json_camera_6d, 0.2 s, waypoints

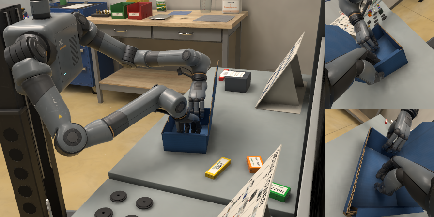R 89 114 1352, 6 91 41, 53 -38 76, 15, tips 17 32 122, 25 61 124, 6 65 124, -14 67 121. L 134 23 1485, 6 91 41, 16 -41 90, 13, tips 17 -40 121, 26 -69 124, 6 -70 123, -15 -70 120. Base. Camera 1477, -5 -91 -41
{"right": {"position": [0.089, 0.114, 1.352], "rotation": [-0.844, -0.175, 0.507, 0.534, -0.376, 0.757], "gripper": 0.015, "thumb": [0.017, 0.032, 0.122], "index": [0.025, 0.061, 0.124], "middle": [0.006, 0.065, 0.124], "ring": [-0.014, 0.067, 0.121]}, "left": {"position": [0.134, 0.023, 1.485], "rotation": [-0.985, -0.012, 0.175, 0.164, -0.411, 0.897], "gripper": 0.013, "thumb": [0.017, -0.040, 0.121], "index": [0.026, -0.069, 0.124], "middle": [0.006, -0.070, 0.123], "ring": [-0.015, -0.070, 0.120]}, "base": [0.000, 0.000, 0.000]}

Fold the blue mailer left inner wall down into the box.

{"right": {"position": [0.088, 0.125, 1.355], "rotation": [-0.845, -0.181, 0.504, 0.533, -0.368, 0.762], "gripper": 0.020, "thumb": [0.017, 0.028, 0.123], "index": [0.025, 0.065, 0.125], "middle": [0.006, 0.066, 0.124], "ring": [-0.015, 0.067, 0.121]}, "left": {"position": [0.135, 0.028, 1.485], "rotation": [-0.985, -0.016, 0.175, 0.166, -0.410, 0.897], "gripper": 0.000, "thumb": [0.019, -0.061, 0.112], "index": [0.025, -0.057, 0.121], "middle": [0.006, -0.066, 0.122], "ring": [-0.015, -0.067, 0.120]}, "base": [0.000, 0.000, 0.001]}
